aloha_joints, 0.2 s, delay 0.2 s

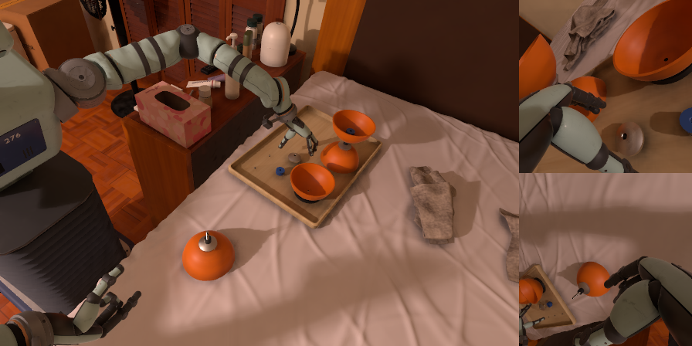R joints 79 56 -30 99 -99 82 -66, 599 -52 203, 0 100 0, 18 0 -98, 45, tips 13 0 105, 13 78 106, 5 37 63. L joints 73 97 -63 81 96 -52 46, 624 555 49, 0 0 -100, -94 -34 0, 81, tips 12 11 103, 18 -88 105, 4 -90 105. Torso joints 79. Base. Camera 837 -127 687, -29 61 -74, 85 52 9
[1.276, 1.698, -1.097, 1.412, 1.678, -0.904, 0.807, 1.00, 0.012, 0.011, 0.103, 0.018, -0.088, 0.105, 0.004, -0.090, 0.105, 1.371, 0.978, -0.528, 1.726, -1.727, 1.429, -1.153, 0.56, 0.013, 0.000, 0.105, 0.013, 0.078, 0.106, 0.005, 0.037, 0.063, 0.079, 0.000, 0.000, 0.000]

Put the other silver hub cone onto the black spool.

[1.271, 1.691, -1.099, 1.413, 1.664, -0.895, 0.816, 0.95, 0.013, 0.003, 0.105, 0.018, -0.083, 0.106, 0.004, -0.086, 0.105, 1.371, 0.978, -0.528, 1.726, -1.727, 1.429, -1.153, 0.56, 0.013, 0.000, 0.105, 0.013, 0.079, 0.106, 0.005, 0.037, 0.063, 0.079, 0.000, 0.000, 0.000]
